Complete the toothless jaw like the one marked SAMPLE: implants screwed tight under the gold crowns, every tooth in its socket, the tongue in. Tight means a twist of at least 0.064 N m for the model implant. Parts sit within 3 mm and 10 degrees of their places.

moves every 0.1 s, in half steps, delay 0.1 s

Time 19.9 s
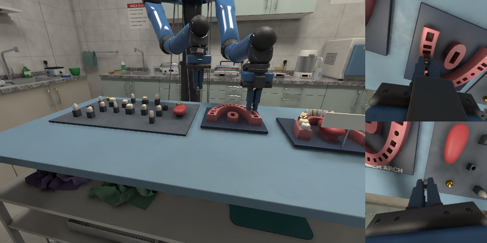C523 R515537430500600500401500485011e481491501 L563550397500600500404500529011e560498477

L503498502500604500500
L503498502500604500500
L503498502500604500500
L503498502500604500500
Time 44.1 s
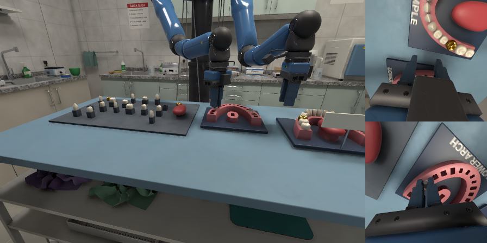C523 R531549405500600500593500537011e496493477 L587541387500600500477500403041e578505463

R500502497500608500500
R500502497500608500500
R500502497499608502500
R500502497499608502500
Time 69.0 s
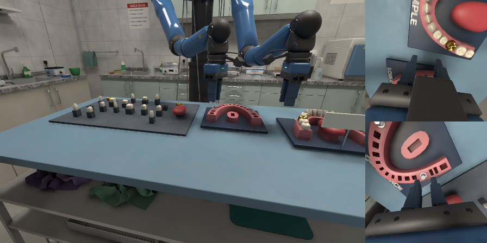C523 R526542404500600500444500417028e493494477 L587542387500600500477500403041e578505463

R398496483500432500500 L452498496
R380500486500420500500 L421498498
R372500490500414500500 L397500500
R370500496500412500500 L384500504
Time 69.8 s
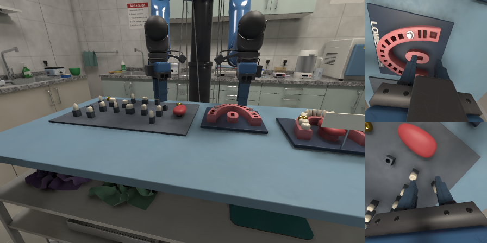C523 R472542403501600500562499422041e469501481 L543542390501600500477500403041e562506464

R372500523500412503500 L379498541
R374500530499412502500 L381498548
R375500536500410500500 L383500554
R377498542502410501500 L388500561
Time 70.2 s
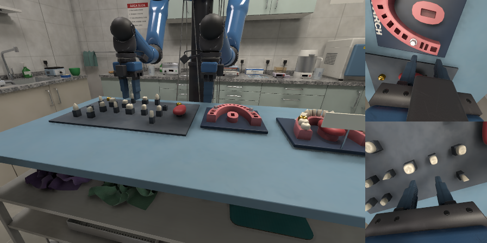C523 R447542408501600500596499470041e461503484 L519541399501600500477500403041e554506467

R378498548500410503500 L392500569
R382500553499412502500 L398498575
R385500558500412500500 L402498579
R389500564502410501500 L414500577
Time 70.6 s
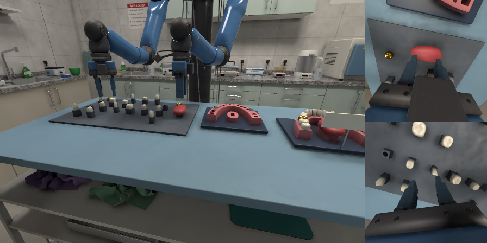C523 R420542420501600500593499538041e451505490 L495541415501600500477500403041e545506473

R390500569500410503500 L426500572
R393500575499412502500 L448500556
R399498577500412500500 L468500536
R410498575502418501500 L484500518
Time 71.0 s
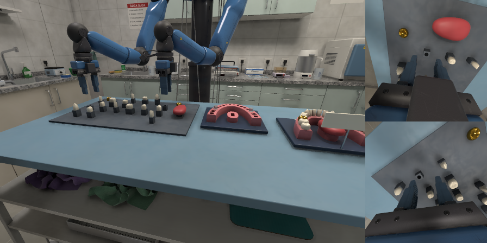C523 R395542436501600500548500588041e442506496 L481541429501600500477500403041e539506479

R424498568500428503500
R444500550499446502500
R463500535500464500500
R484500518502482501500
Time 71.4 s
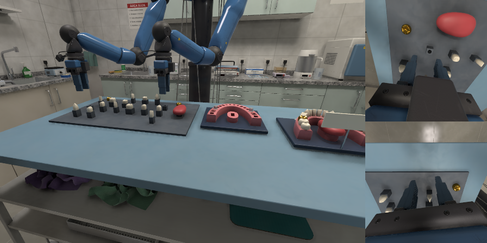C523 R380542449501600500502500600041e436506502 L480542431500600500477500403041e538506480

R496498505
hold
hold
R500500500
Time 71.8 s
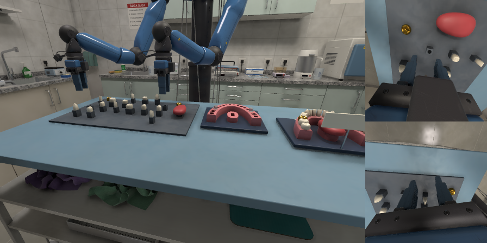C523 R379542451500600500497500600041e435506503 L480542431500600500477500403041e538506480

hold
hold
L499500502
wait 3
R500494500 L500494500
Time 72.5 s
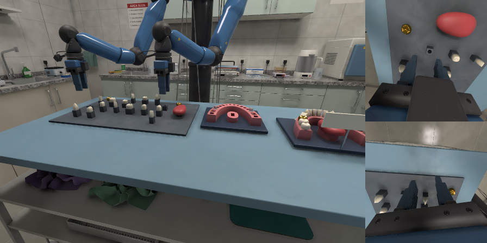C523 R379542451500600500497500600041e435506503 L479542431500600500477500403041e538506480

R500482500e500482500 L500480500e502484501
R500466500e502466501 L502464501e502466501
R502454501e500458500 L500454503e500458500
R502450501e498460499 L500452503e498458499
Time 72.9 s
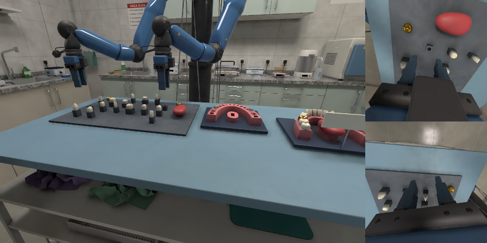C523 R379535451500600500497500600041e435500502 L479535431500600500477500403041e538500480

R502454501e498460499 L500454500e500460500
R500462500e500460500 L500462500e502460501
R500474500e503462502 L500474500e503462502
R500488500 L500488500
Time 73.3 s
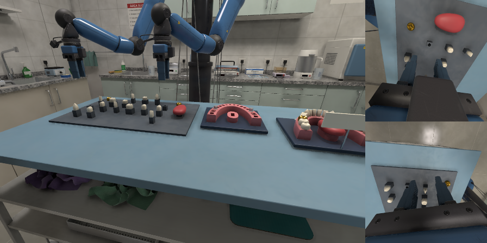C523 R379526451500600500497500600041e435491503 L479526431500600500477500403041e538491480

hold
hold
hold
hold
R513508512 L511510508
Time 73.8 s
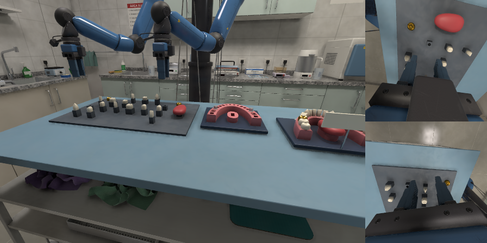C523 R379526451500600500497500600041e435490503 L479526431500600500477500403041e538490480

R531520529 L522522517
R549534545 L535534529
R562542557 L545542537
R566544562 L548546539
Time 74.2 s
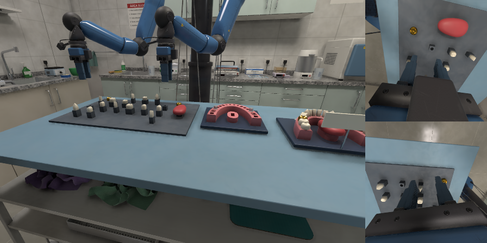C523 R387532458500600500497500600041e445497512 L485532435500600500477500403041e546495486

R564542558 L543544535
R547534544 L533534525
R529524527500500500500 L522524517500502500500
R513512512 L510512507
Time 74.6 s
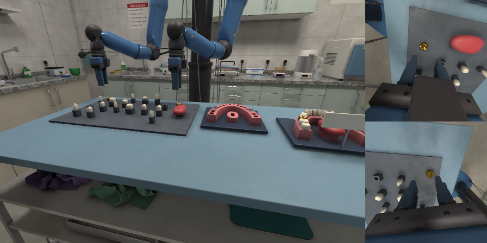C523 R399540469500600500497500600041e457501522 L494540442500600500477500403041e554499493

L502504501500500500500
hold
hold
R502508501498512499500 L502508501500494500500
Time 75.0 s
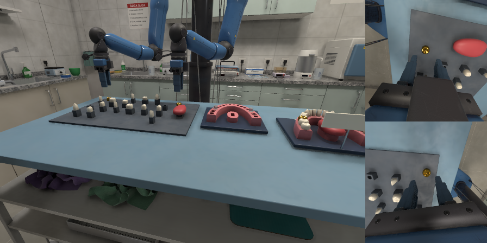C523 R400542470500600500497500600041e457501523 L494542443500600500477500403041e555499493

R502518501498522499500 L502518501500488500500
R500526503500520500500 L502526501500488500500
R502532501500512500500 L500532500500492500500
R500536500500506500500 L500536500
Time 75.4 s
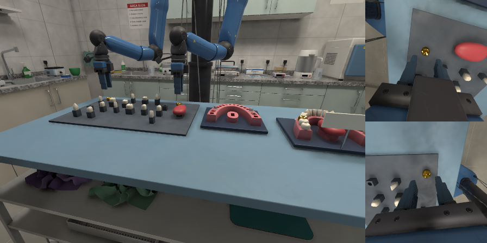C523 R400546470500600500510500600041e458501524 L495546443500600500484500401041e555499494

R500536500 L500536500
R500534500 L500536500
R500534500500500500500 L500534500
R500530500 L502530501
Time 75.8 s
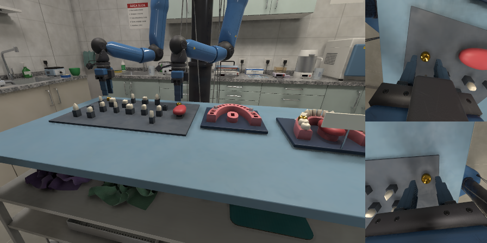C523 R400554470500600500512500599041e459501524 L495555443500600500485500401041e556500494

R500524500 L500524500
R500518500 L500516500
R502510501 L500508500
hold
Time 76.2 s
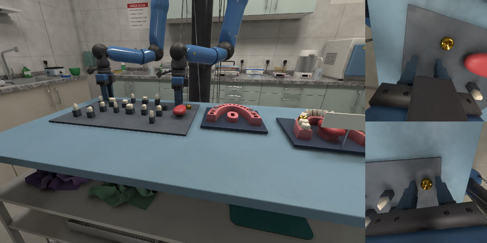C523 R400559470500600500512500599041e459502524 L495559443500600500485500401041e556500494

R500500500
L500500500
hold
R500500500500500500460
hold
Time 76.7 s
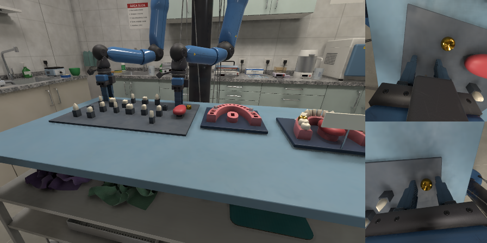C523 R400560470500600500512500599041e459502525 L495560443500600500485500401041e556500494

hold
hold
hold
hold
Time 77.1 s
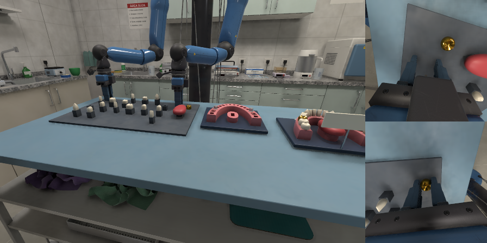C523 R400560470500600500512500599024e459502525 L495560443500600500485500401041e556500494

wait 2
R500490500 L500492500
R500482500 L500482500
R500472500 L500472500
R502464501 L500464500
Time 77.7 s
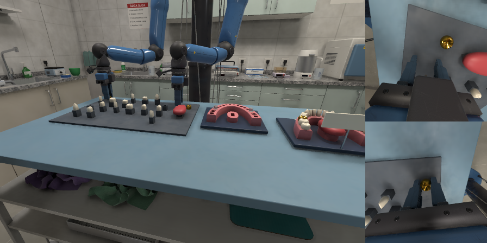C523 R400556470500600500512500599024e459502525 L495556443500600500485500401041e556500494

R502458501 L500458503
R500456500 L500456503
R500458500 L500458500
R502460497 L500462497500502497500
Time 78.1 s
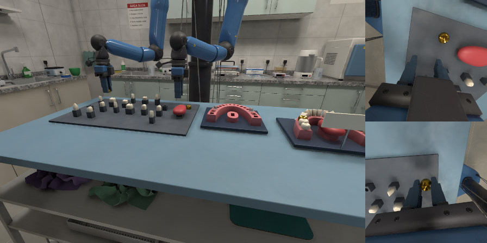C523 R400547470500600499512500599024e458501524 L495547443500600500485500401041e556500494

R513468482502502501500 L504468495500516497500
R530476467502504501500 L508476493500536500500
R551488446501506498500 L514488488500558500500
R566496427500508497500 L519496485500574500500
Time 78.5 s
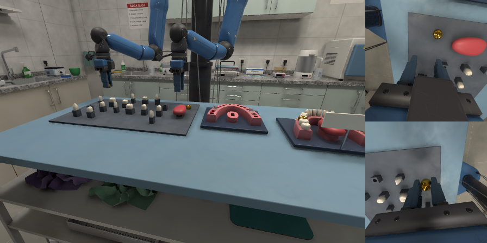C523 R407542463500600501515499599024e458501521 L496542441500600499459500409041e555499493

R575498414498510499500 L522500481500586500500
R582500409498512499500 L523500480501594498500
R586500407500512500500 L523500480501596498500
R584498406500512500500 L523500480500596500500
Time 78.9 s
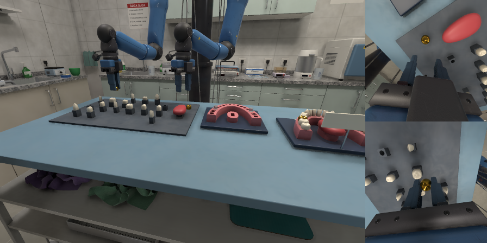C523 R424541443500600501523499597024e458500513 L501541437500600500410500457041e556499492

R584500406498512499500 L521500483500590500500
R583500407498512499500 L518500486500578500500
R583498407498512499500 L514498488500558500500
R584498406498512499500 L510498493500538500500
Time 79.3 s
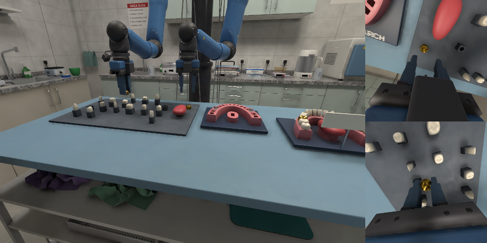C523 R443541422500600501532499595024e460495498 L505541433500600500401500514041e558499491

R584500406498510499500 L505500496500520500500
R584500406498510499500
R583498407498512499500
R583498407498512499500
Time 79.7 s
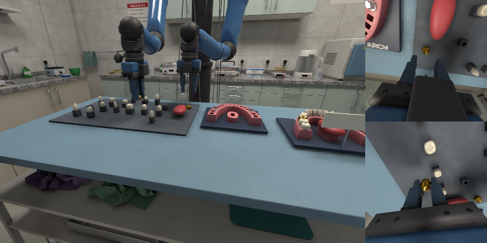C523 R459542403500600501539499592024e464488485 L506542433500600500403500523041e558500491

R577498415497510500500
R567498425497510500500
R549498442498508499500
R532496461498504499500
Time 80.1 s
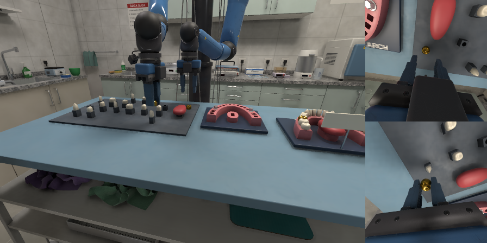C523 R476542384500600501546499589024e472469463 L506542433500600500403500523041e558499491

R513498482
R501498496
L499498502
hold
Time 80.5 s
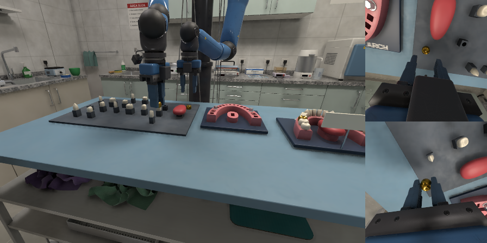C523 R478541382500600500547500588024e473465460 L506541433500600500403500523041e558499491

R500500500 L500500500
L500508500500494500500
L502518501501488498500
L502528501500490497500
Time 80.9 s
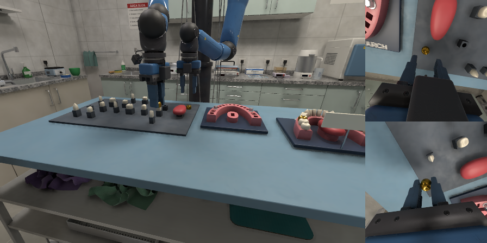C523 R478541382500600500547500588024e473465460 L506543433500600500402500520041e558499491

L500532500498494499500
L500534500499496502500
L502536501
L502536501500500500500
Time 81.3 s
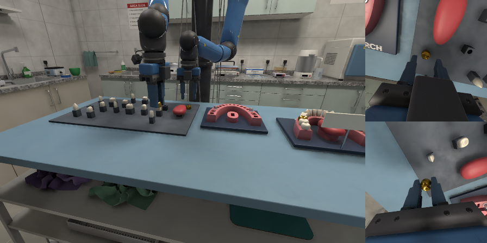C523 R478541382500600500547500588024e473465460 L506550433501600500401501515041e558500492

L500534500
L500530500
L500526500
L500516500
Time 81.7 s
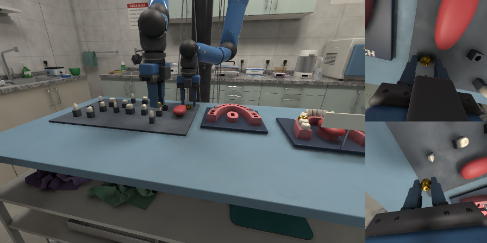C523 R478541382500600500547500588024e473465460 L506559433501600500401501515041e559500493

L500508500
hold
L502502501
hold
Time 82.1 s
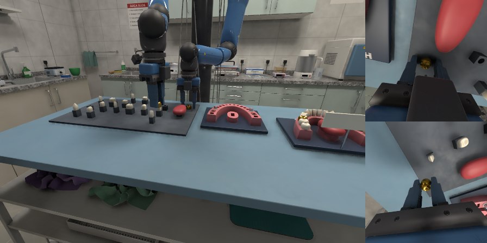C523 R478541382500600500547500588024e473465460 L506560433501600500401501515041e559500493

hold
L500498500500500500460
hold
hold
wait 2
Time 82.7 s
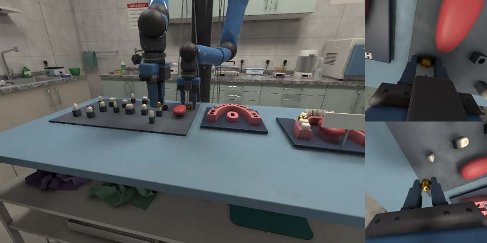C523 R478541382500600500547500588024e473465460 L506560433501600500401501515025e559500493

hold
hold
hold
L499488502
L499476502
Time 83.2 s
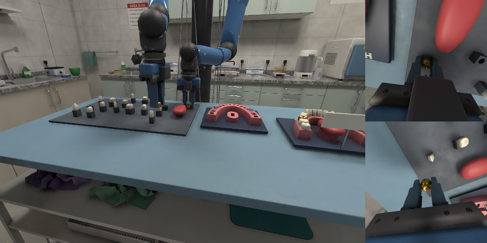C523 R478541382500600500547500588024e473465460 L506559433501600500401501515024e559500493

L500462500
L500452500
L500448500
L503450500502500501500
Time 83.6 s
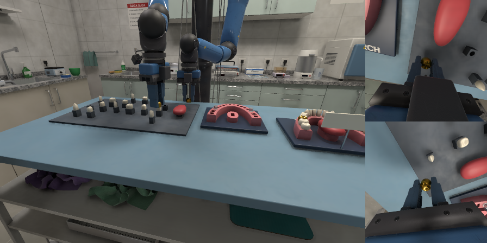C523 R478541382500600500547500588024e473465460 L506549433500600500401500515024e559500492

L517456491502498501500
L536466479500496500500
L559482465500494500500
R503500502 L581496453500494500500
